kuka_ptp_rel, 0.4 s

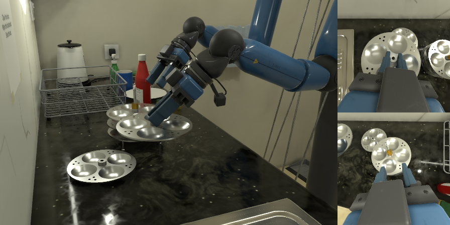R joints -17 5 111 5 -71 -6, 577 -43 175, 65 28 -71, 40 -92 0, 46. L joints 9 10 102 13 -69 -17, 640 251 162, 70 -12 -71, -16 -99 1, 21. Torso joints 802. Base. Camera 772 909 403, -23 -92 -32, -97 24 0

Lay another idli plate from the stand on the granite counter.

R: PTP_REL {A1 -0.50, A2 3.52, A3 -3.45, A4 1.67, A5 -0.42, A6 -2.38}
L: PTP_REL {A1 4.89, A2 -1.46, A3 -10.30, A4 1.72, A5 11.33, A6 -3.71}
L: GRIP(12.2)
